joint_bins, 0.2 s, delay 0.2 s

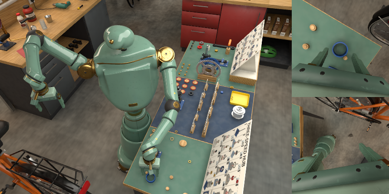R joints 18 138 -9 116 164 -93 39, 306 -420 1269, 0 0 -100, 0 -100 0, 110. L joints 64 2 -65 49 76 -92 -125, 589 44 902, 17 -5 -98, -26 -97 0, 72. Torso joints 406. Base. Camera 1147 38 2143, -68 4 -73, 13 99 -8

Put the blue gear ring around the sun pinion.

128 128 128 128 128 128 128 255 128 127 128 127 128 128 128 167 128 128 128 128
